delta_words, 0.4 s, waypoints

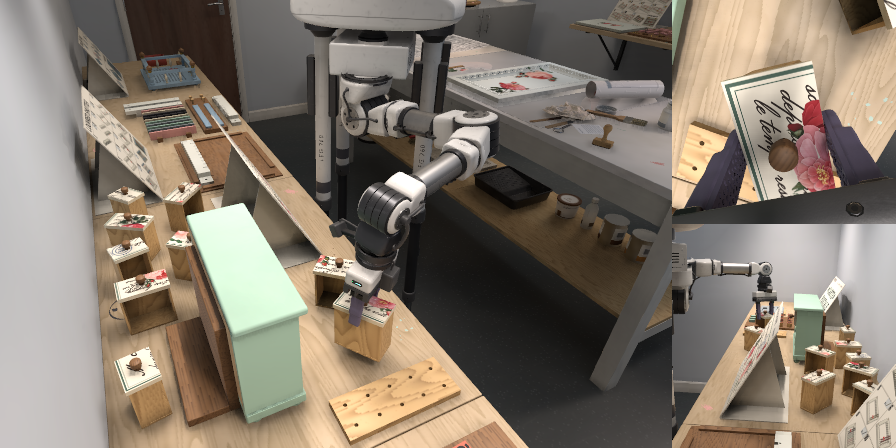R 50 591 617, -11 99 6, 50 0 87, 57. Base. Camera 718, 0 55 83, 100 0 0

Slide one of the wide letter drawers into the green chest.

R right 2 up 13 away 2 tipaway 1 ccw 17 close 10 B500500500
